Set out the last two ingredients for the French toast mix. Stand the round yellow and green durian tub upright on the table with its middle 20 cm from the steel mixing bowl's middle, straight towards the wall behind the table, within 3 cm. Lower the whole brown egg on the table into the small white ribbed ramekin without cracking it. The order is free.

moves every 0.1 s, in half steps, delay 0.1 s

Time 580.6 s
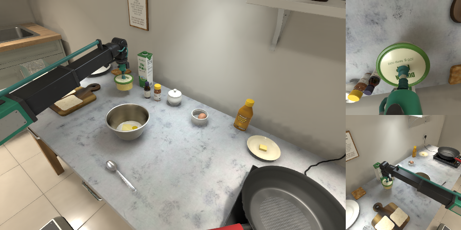C540 R440629488500600500420500560000e430583463

R561494407
R567496412
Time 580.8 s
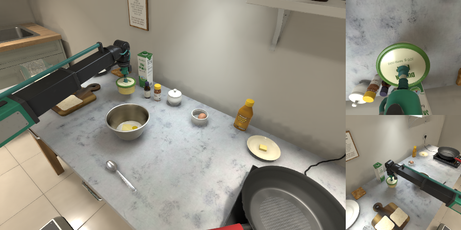C540 R446629478500600500420500560000e436583453

R574500419
R577504427
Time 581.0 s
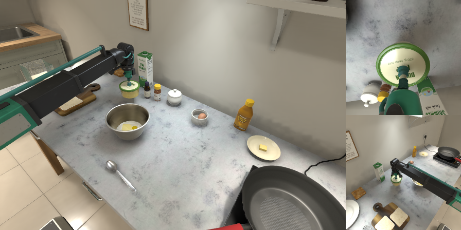C540 R454629468500600500420500560000e442583445

R585508436
R590510444
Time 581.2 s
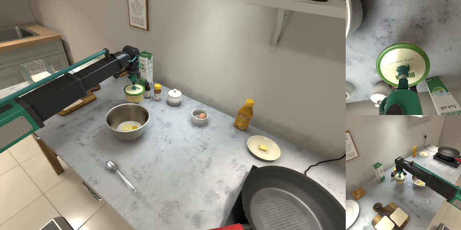C540 R463630460500600500420500560000e450584439

R592516459
R591522469
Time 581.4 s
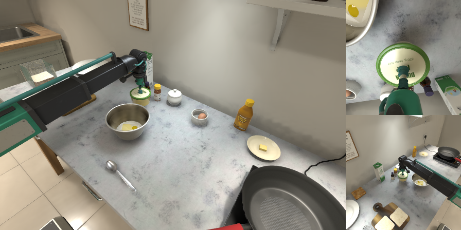C540 R472631455500600500420500560000e459586435

R578530481
R561534490
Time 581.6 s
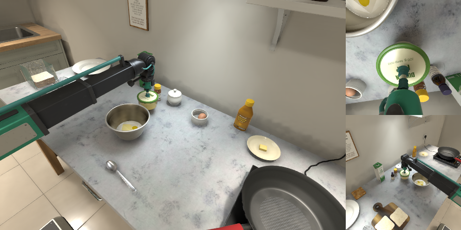C540 R482634452500600500420500560000e467589433

R541532496
R520528500
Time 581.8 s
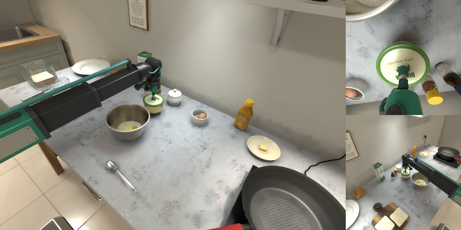C540 R488638451500600500420500560000e472592433

R506522501
R502514500
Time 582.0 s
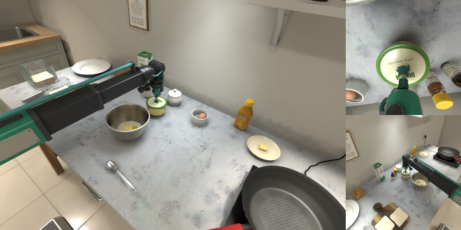C540 R490641451500600500420500560000e473595433

R500508500
R498504500
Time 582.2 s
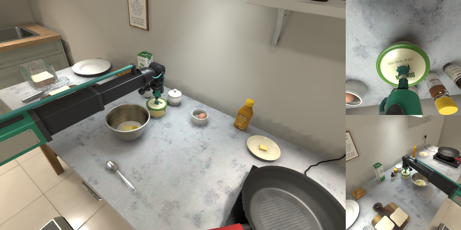C540 R490643451500600500420500560000e473596433

R498502500
R500504500
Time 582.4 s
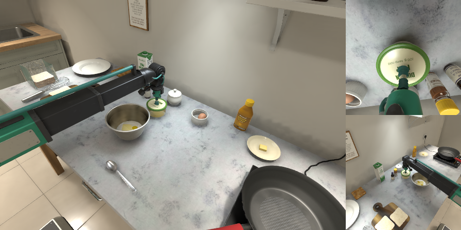C540 R490643451500600500420500560000e472596433

hold
hold
R500506500500500500530
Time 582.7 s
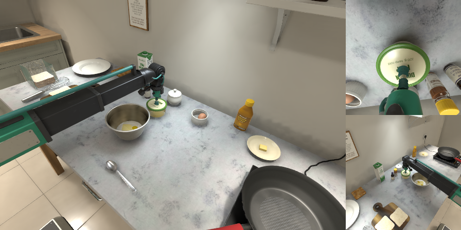C540 R490643451500600500420500560000e473596433

hold
hold
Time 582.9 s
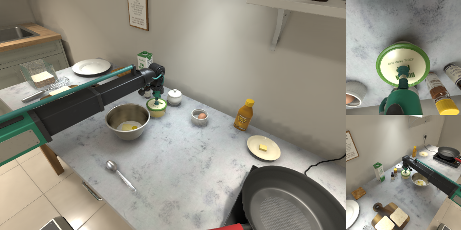C540 R490643451500600500420500560000e473596433

R500504500
hold
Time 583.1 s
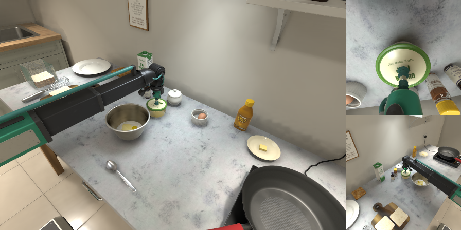C540 R490644451500600500420500560040e472596433

hold
R500492500
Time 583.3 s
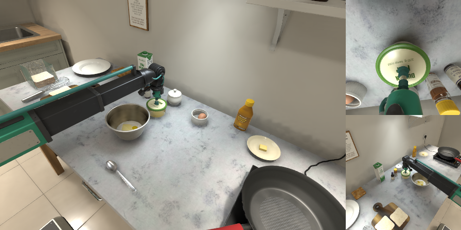C540 R490644451500600500420500560040e472596433

R500474500
R498450498
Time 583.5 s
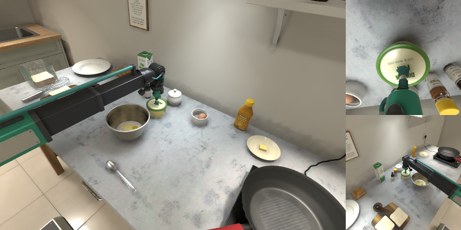C540 R490641451500600500420500560040e472594433

R496430496
R491418489
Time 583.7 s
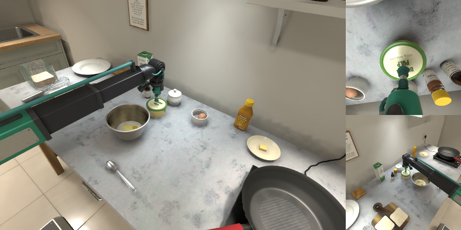C540 R489634451500600500420500560040e472588433

R484412482
R478420476
